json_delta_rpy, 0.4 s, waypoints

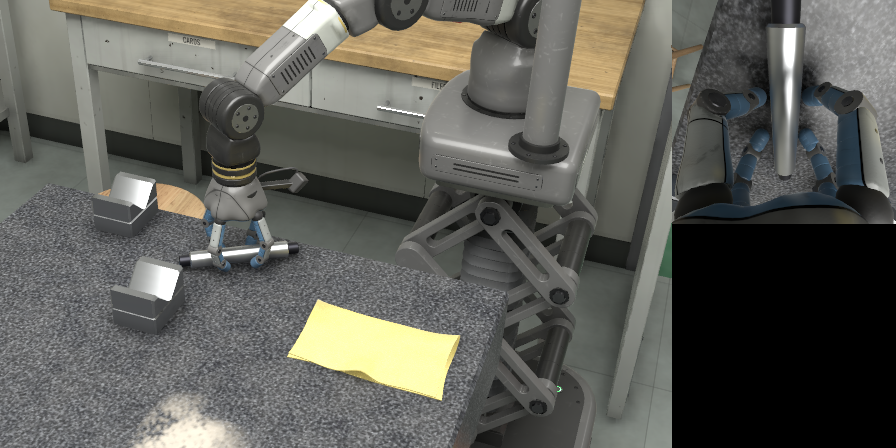R 302 432 834, 0 0 -100, 19 98 -1, 45, tips 0 -30 123, 30 0 123, 0 29 123, -30 0 123. Camera -209 1466 1650, 28 -79 -55, -94 -35 3

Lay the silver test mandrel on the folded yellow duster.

{"arm": {"position": {"x": 0.0, "y": -0.1, "z": -0.8}, "rotation": {"roll": 0.1, "pitch": 0.0, "yaw": 0.5}, "grip": 0.25, "thumb": {"thumb_x": 0.0, "thumb_y": 8.8, "thumb_z": 0.0}, "index": {"index_x": -9.2, "index_y": 0.0, "index_z": 0.1}, "middle": {"middle_x": 0.0, "middle_y": -4.3, "middle_z": 0.2}, "ring": {"ring_x": 8.5, "ring_y": 0.0, "ring_z": 0.0}}}
